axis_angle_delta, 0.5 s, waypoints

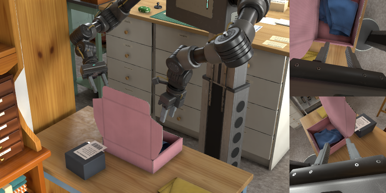R 500 -168 229, 18 81 -55, 98 -22 0, 45. L 411 160 207, 5 -24 -97, -99 -17 -1, 45. Base. Camera 1425 1277 1109, -55 -68 -47, -78 63 0

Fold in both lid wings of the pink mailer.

right position: 3.5 1.3 0.1; rotation: 0.76 -0.18 0.62 5.0
left position: 0.9 7.5 2.0; rotation: -0.94 -0.21 0.28 30.1
base: 0.0 0.0 0.0
